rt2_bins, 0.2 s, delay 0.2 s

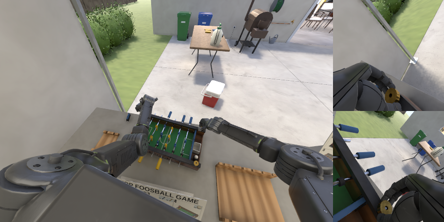R 604 -45 100, 0 0 -100, 93 38 0, 18, tips 13 23 104, 20 52 106, 6 54 105, -8 34 48, -18 34 43. L 588 404 102, 0 0 -100, -28 -96 0, 23, tips 14 -21 105, 20 -57 106, 5 -56 106, -8 -34 50, -18 -34 45. Base. Camera 128 30 748, 62 24 -75, 36 -93 0

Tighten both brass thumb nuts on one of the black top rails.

0 128 128 128 128 128 128 246 128 128 128 128 128 128 128 128 128 128 129 127 128 128 128 128 128 129 128 128 132 131 127 129 128 128 127 128 128 127 128 128 128 129 128 128 129 128 128 128
